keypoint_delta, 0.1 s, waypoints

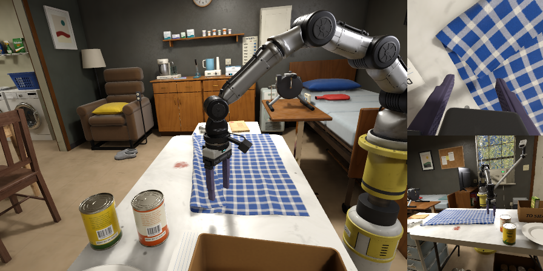R 22 358 526, 0 100 0, 64 0 76, 59. Camera 419, -2 34 94, 100 6 0

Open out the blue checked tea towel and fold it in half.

R511530510501500504495500496
